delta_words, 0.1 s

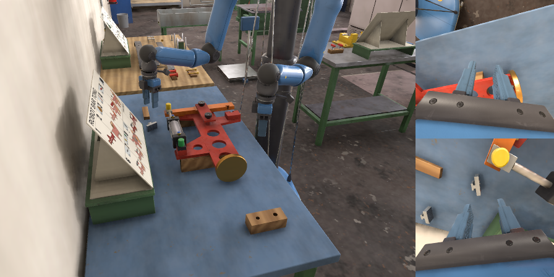R -256 614 1267, -4 100 -4, 76 0 -65, 46. L 208 600 1006, 0 100 0, -16 0 -99, 33. Base. Camera 765, 0 54 84, 100 0 0

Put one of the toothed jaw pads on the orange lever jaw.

R down 2 L down 2
